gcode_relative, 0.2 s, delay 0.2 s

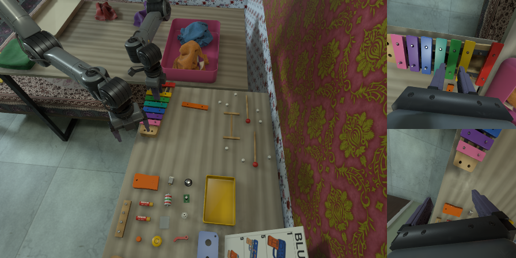R 533 32 945, 0 0 -100, 0 100 0, 94. L 332 186 878, 1 1 -100, -84 54 0, 31. Base. Camera 1015 58 1618, -50 22 -84, 41 91 0

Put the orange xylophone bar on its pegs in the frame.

T2 G91 G1 X17.4 Y33.1 Z-3.2 A0.1 B0.5 C-0.9 S30.9
